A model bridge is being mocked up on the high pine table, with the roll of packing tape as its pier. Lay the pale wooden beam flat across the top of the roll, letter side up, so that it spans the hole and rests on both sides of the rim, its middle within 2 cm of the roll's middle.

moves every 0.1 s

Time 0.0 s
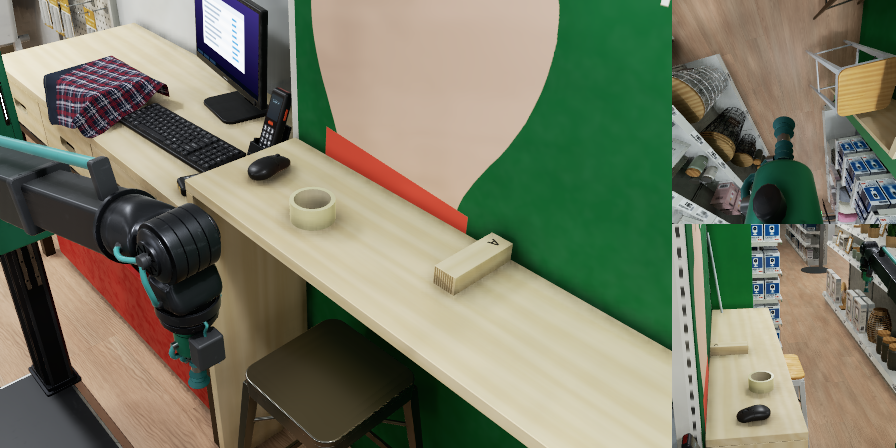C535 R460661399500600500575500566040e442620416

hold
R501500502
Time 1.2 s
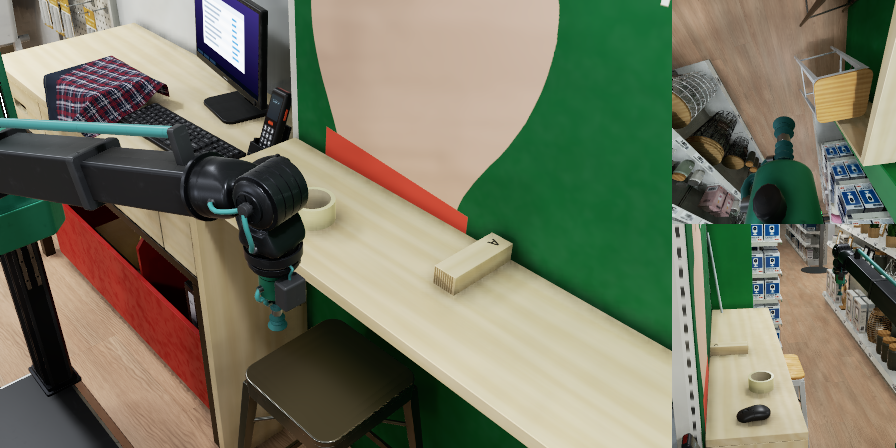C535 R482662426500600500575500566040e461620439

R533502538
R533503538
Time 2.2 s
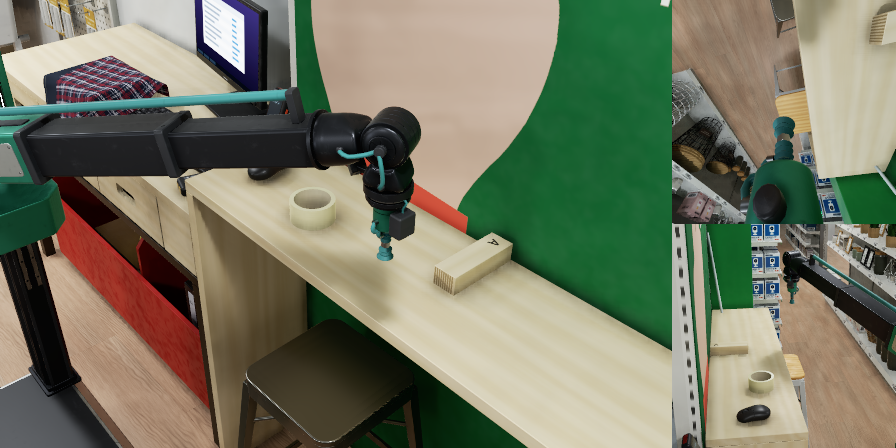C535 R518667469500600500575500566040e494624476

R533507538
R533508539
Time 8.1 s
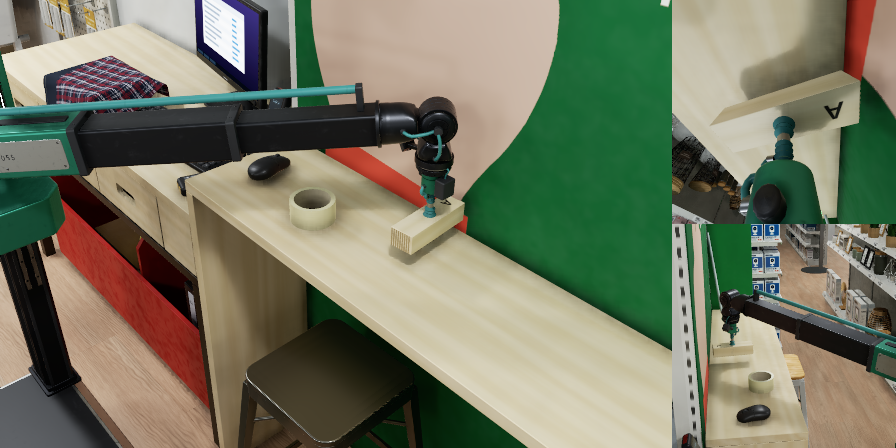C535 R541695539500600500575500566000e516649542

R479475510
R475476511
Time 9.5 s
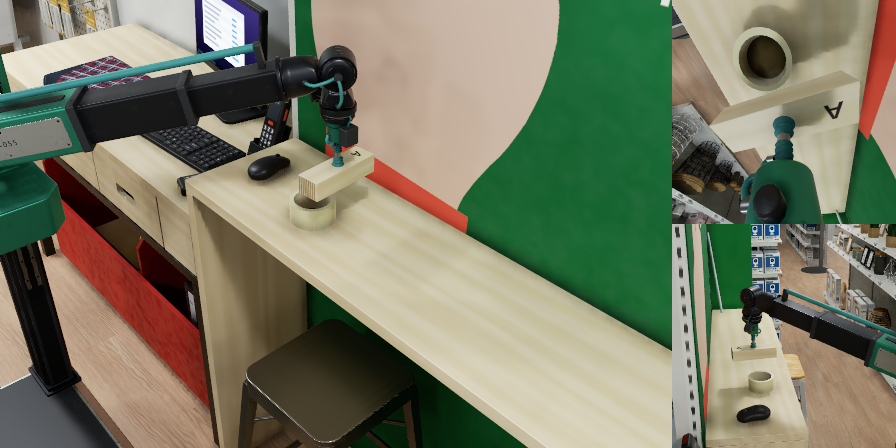C535 R497681561500600500575500566000e472638561

R476510512
R480512510
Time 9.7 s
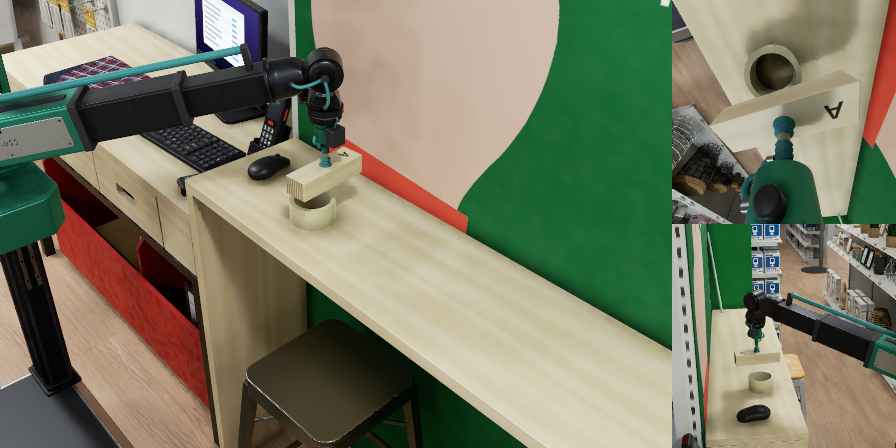C535 R491683564500600500575500566000e467640563

R484513508
R488512507
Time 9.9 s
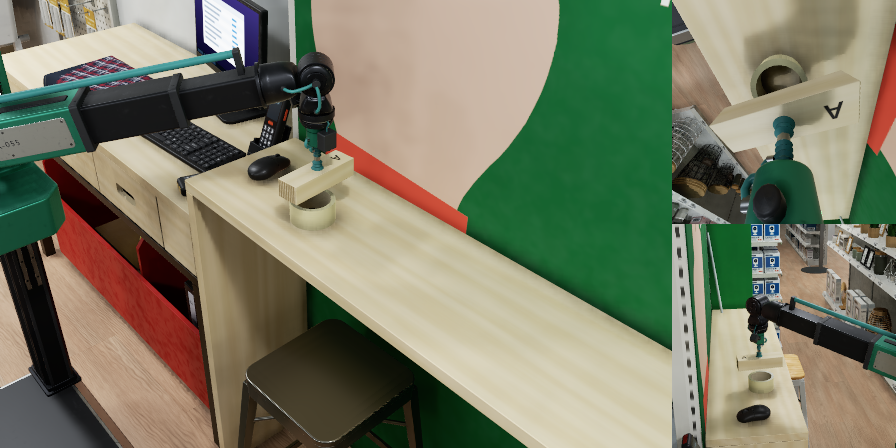C535 R488686566500600500575500566000e463643564

R493509505
R497505503
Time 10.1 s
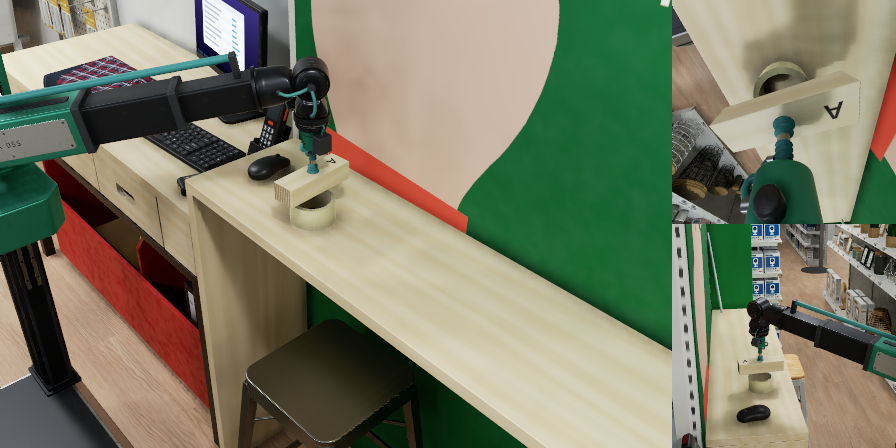C535 R486688567500600500575500566000e461645565

R499502501
hold
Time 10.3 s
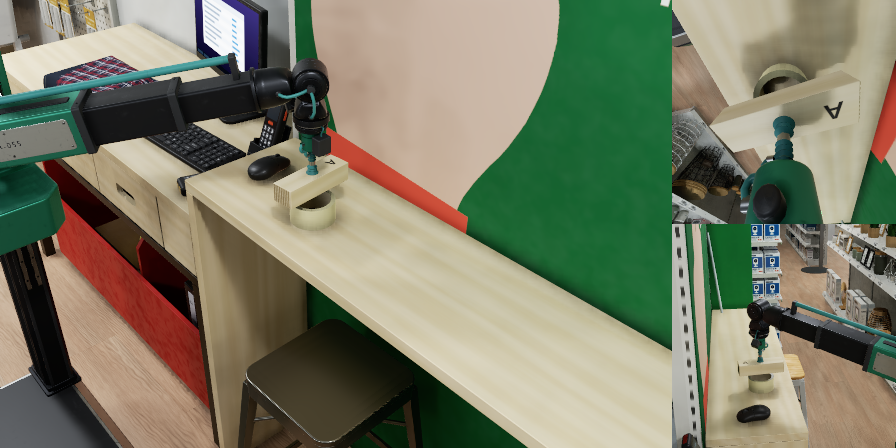C535 R486689567500600500575500566000e461645566

hold
hold
R500502499
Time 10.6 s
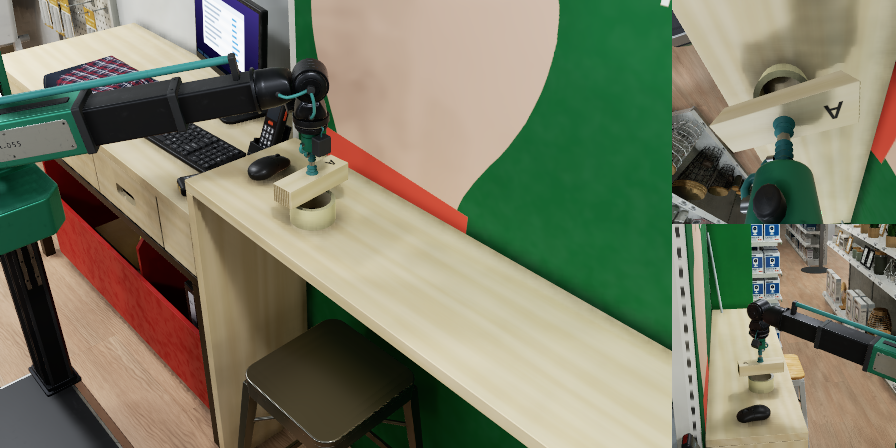C535 R486689567500600500575500566000e461645566

R500504499
R501505499
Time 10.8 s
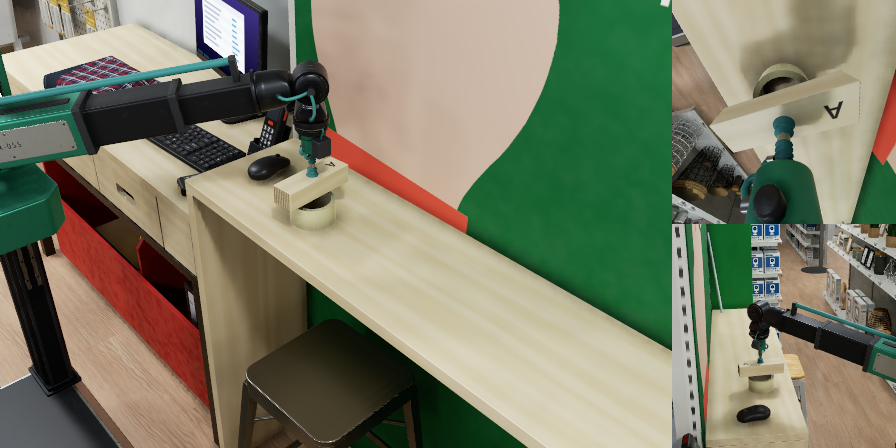C535 R486690567500600500575500566000e461646566

R501505500
R500505500
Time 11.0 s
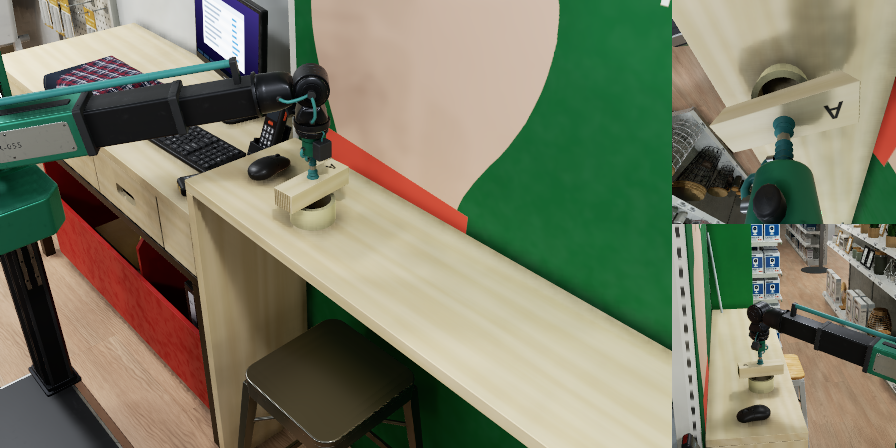C535 R486692567500600500575500566000e461647565

R500504500
R500503500
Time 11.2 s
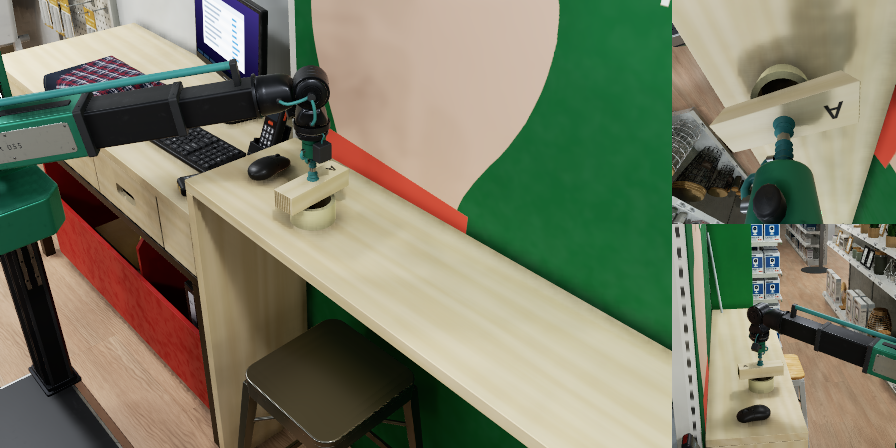C535 R486692567500600500575500566000e461648566

R499502500
R499502500
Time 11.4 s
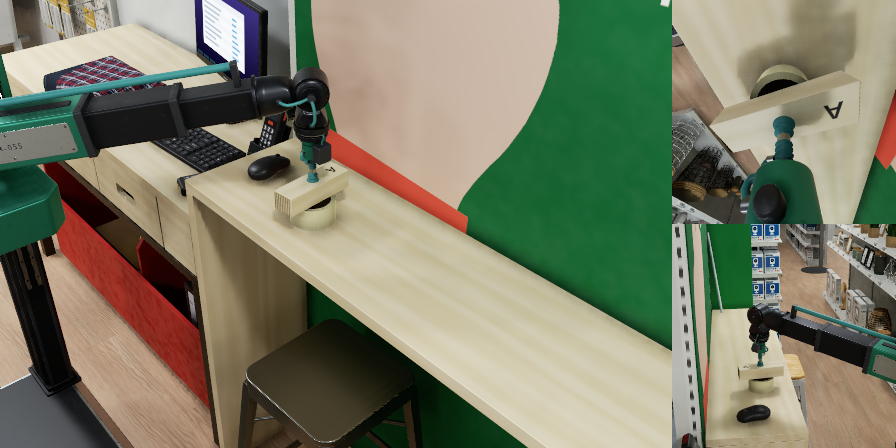C535 R486693567500600500575500566000e461649566

hold
R500501500
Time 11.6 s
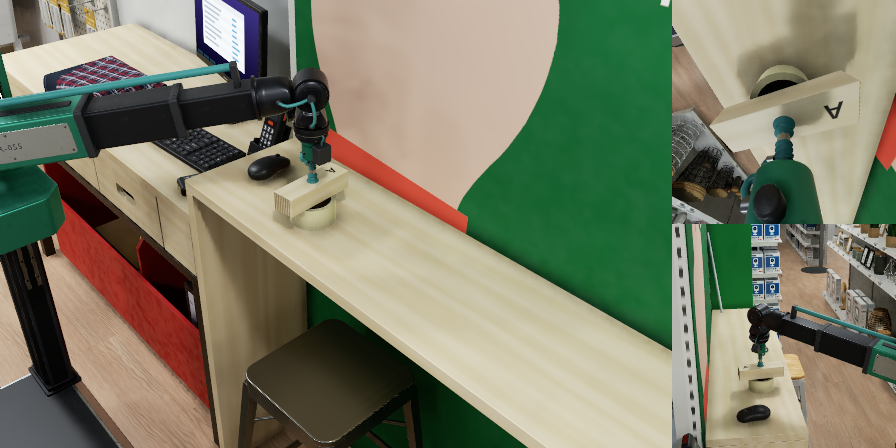C535 R486694567500600500575500566000e461649566

R500502500
R500502500
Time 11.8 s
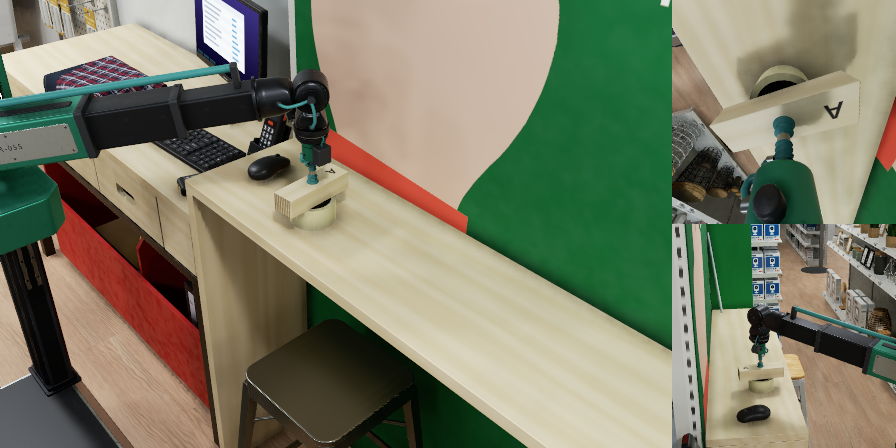C535 R486694567500600500575500566000e461650566

R500502500
R500503500
R500499500
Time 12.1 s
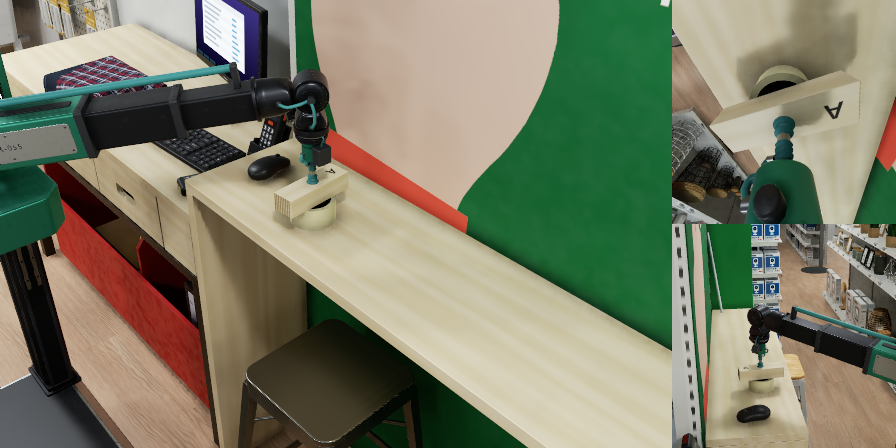C535 R486694567500600500575500566000e461650566

hold
hold
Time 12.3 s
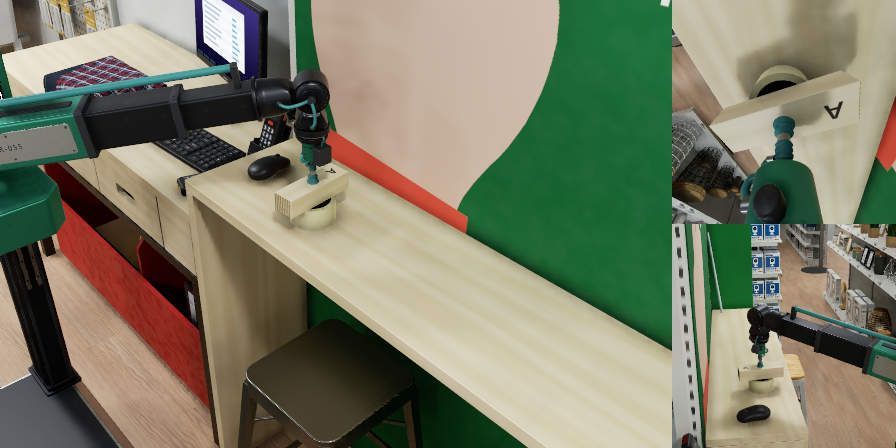C535 R486694567500600500575500566000e461650566

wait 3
R500500500
hold
hold
R500501500500500500530
hold
hold
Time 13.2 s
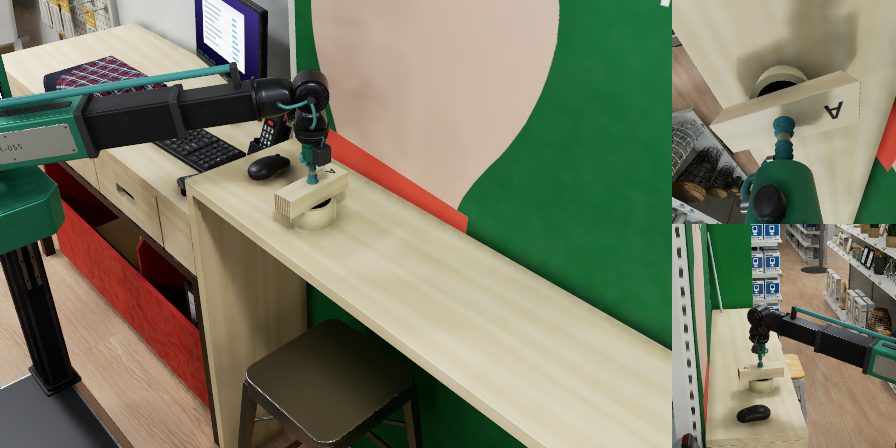C535 R486694567500600500575500566000e461650566

hold
hold
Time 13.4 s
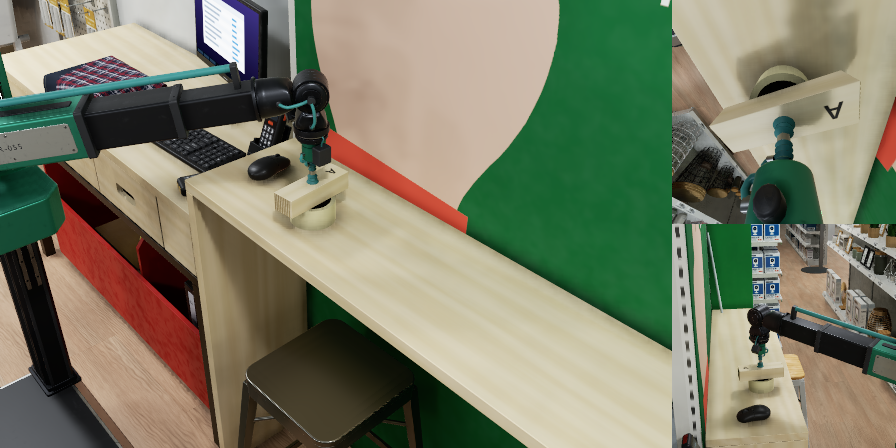C535 R486694567500600500575500566000e461650566

hold
hold
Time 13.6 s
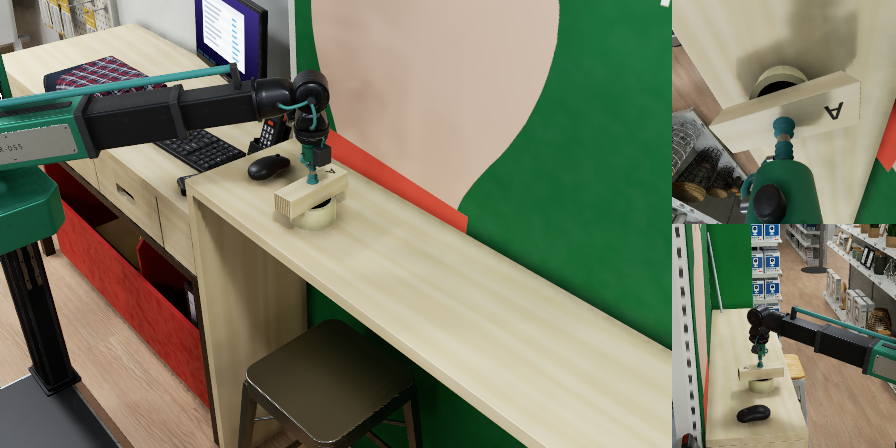C535 R486694567500600500575500566040e461650566

hold
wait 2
R500496500
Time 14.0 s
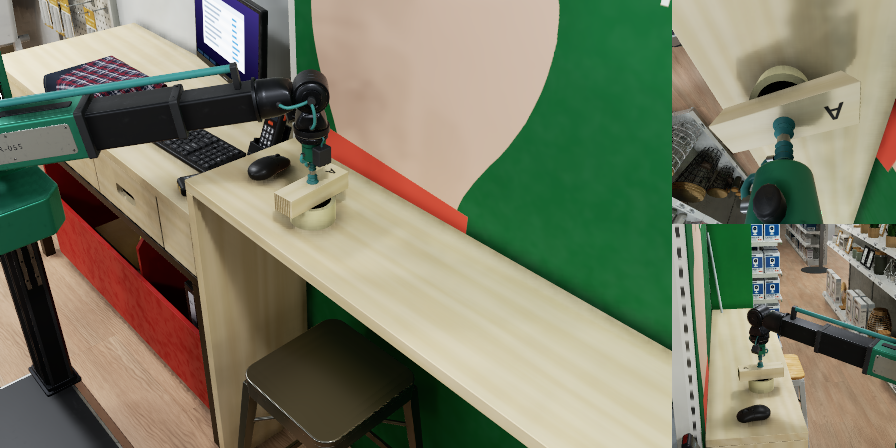C535 R486694567500600500575500566040e461650566

R500491499
R499483498
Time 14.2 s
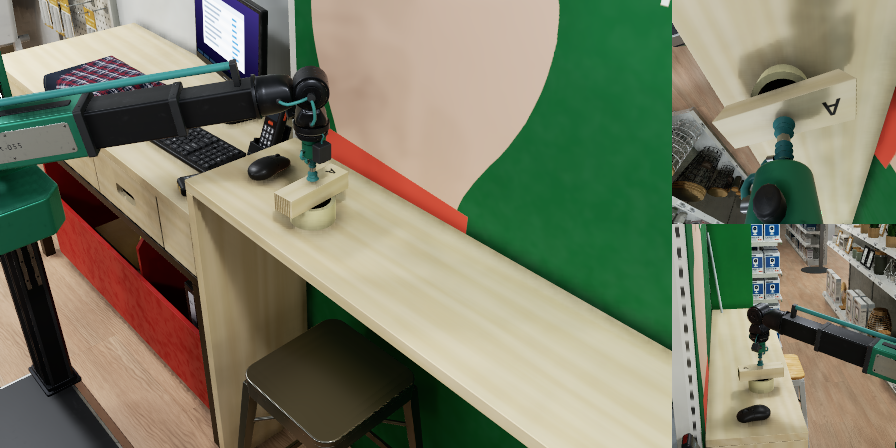C535 R486693567500600500575500566040e461649566

R498476497
R497469495
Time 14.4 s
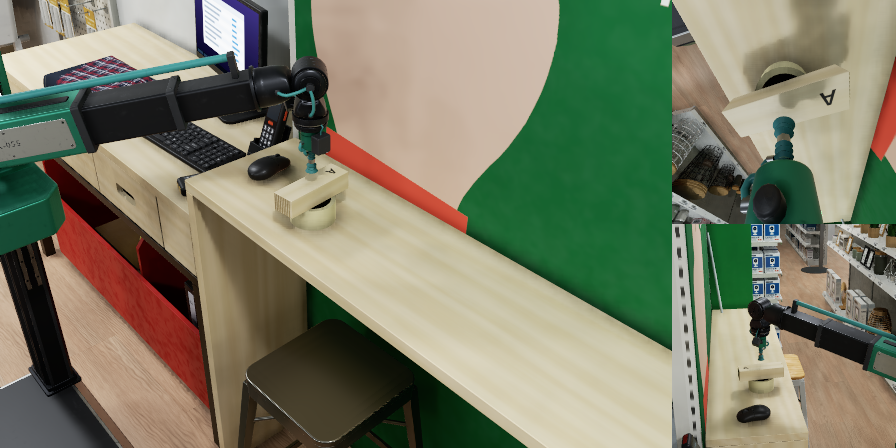C535 R485686566500600500575500566040e461644565

R495463493
R491462488
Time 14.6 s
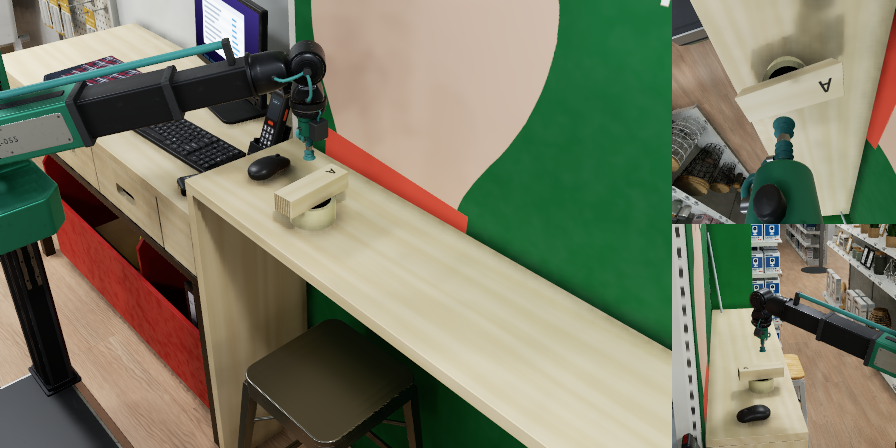C535 R484677564500600500575500566040e460637564

R487464483
R483468478
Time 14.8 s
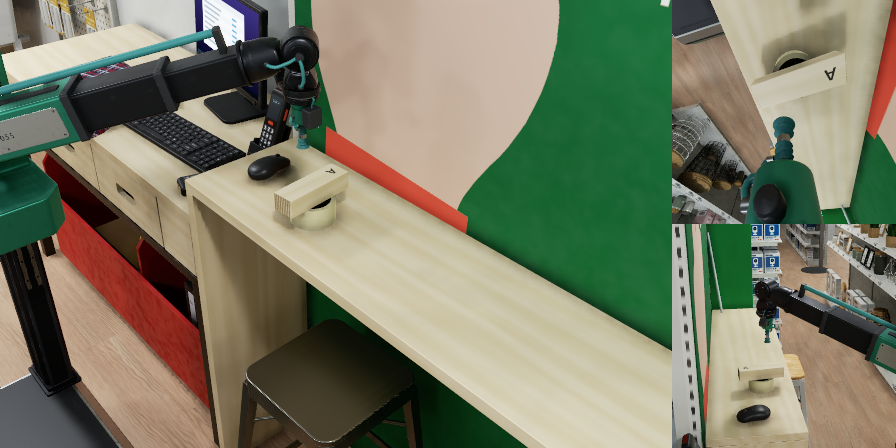C535 R481670560500600500575500566040e458630561

R480473474
R477479472
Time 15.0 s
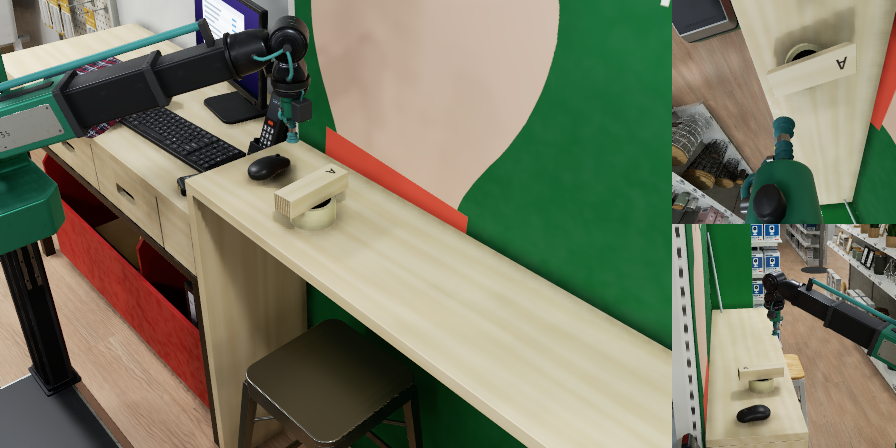C535 R476664554500600501575500566040e453625556

R476483471
R475487471
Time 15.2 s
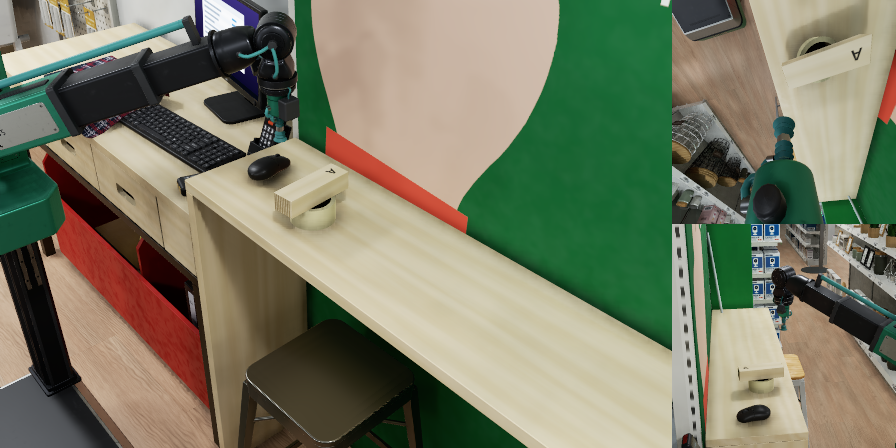C535 R471661548500600501575500566040e449622550

R476490471
R480494474
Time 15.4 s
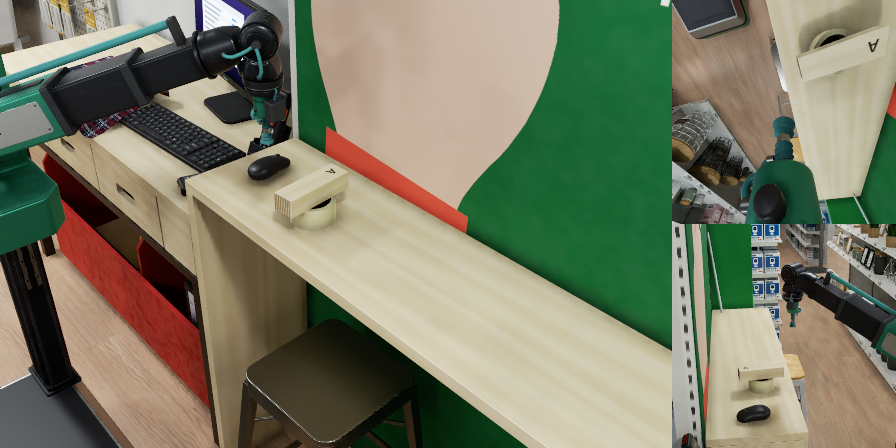C535 R466659541500600501575500566040e443620545

R483496478
R488497485
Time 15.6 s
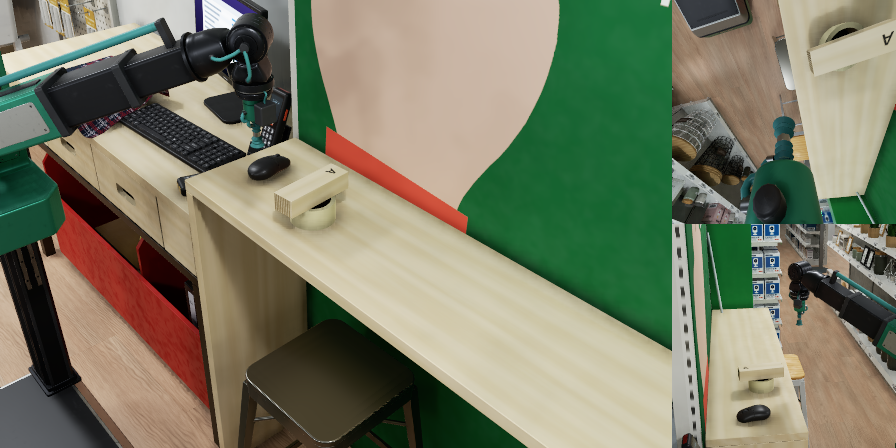C535 R463658538500600501575500566040e440620540

R493498491
hold
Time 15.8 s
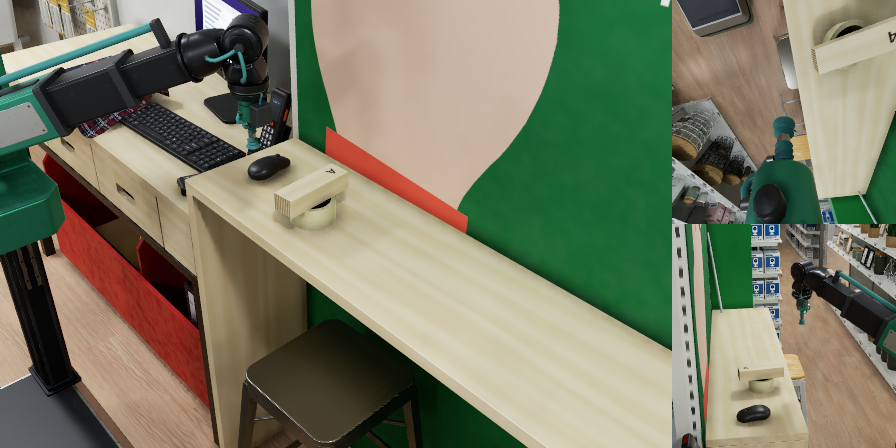C535 R461658536500600500575500566040e438619539

hold
R500500500
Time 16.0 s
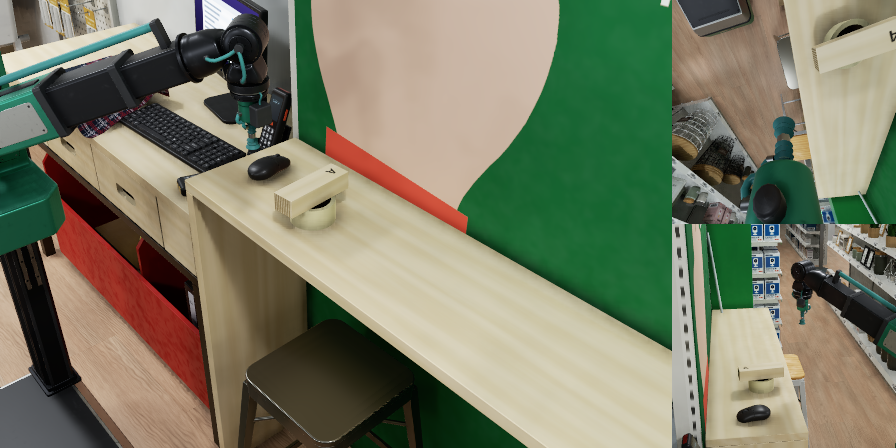C535 R461658536500600500575500566040e438619539

hold
hold
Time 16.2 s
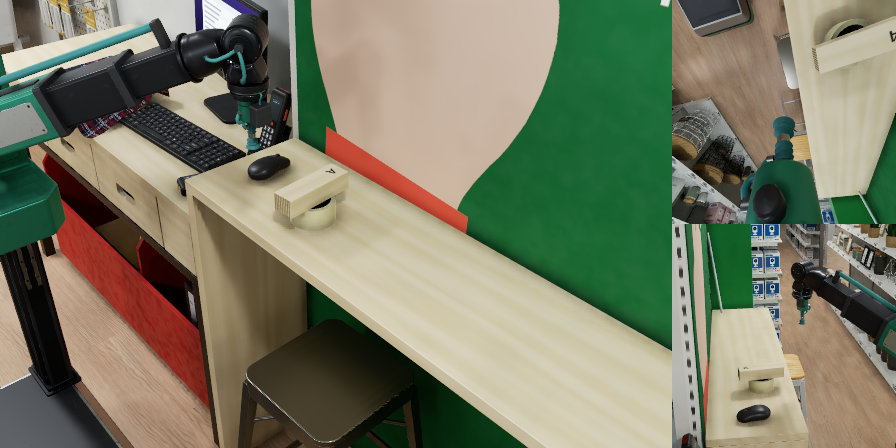C535 R461658536500600500575500566040e438619539

hold
hold
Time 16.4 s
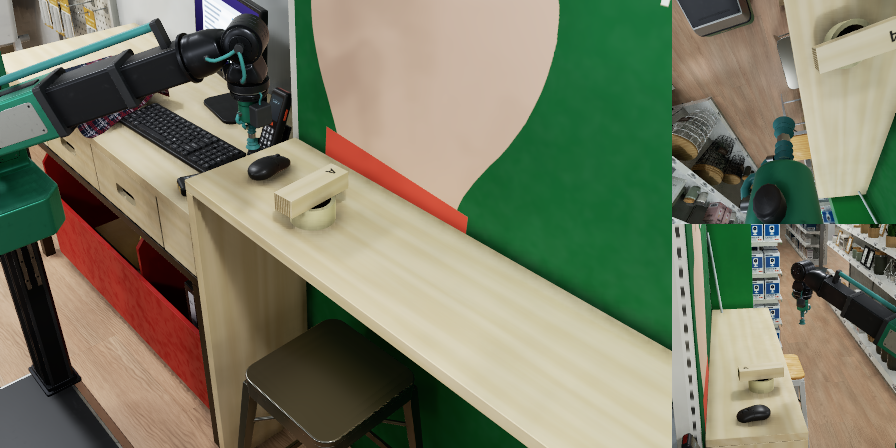C535 R461658536500600500575500566040e438619539

hold
hold
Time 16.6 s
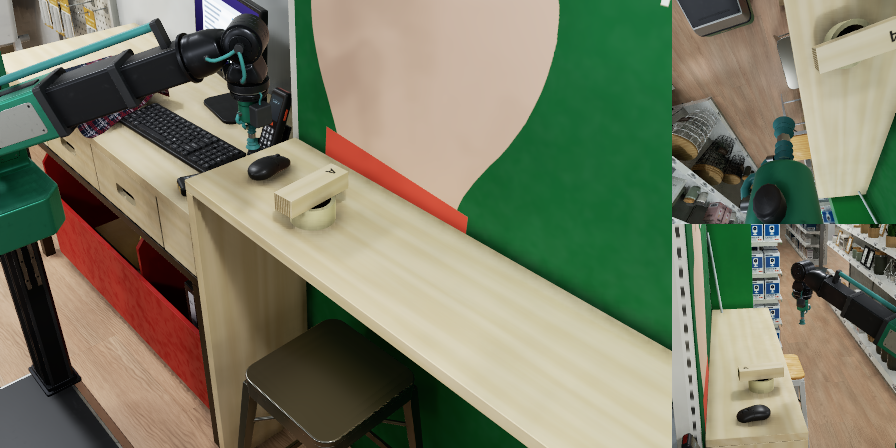C535 R461658536500600500575500566040e438619539

done
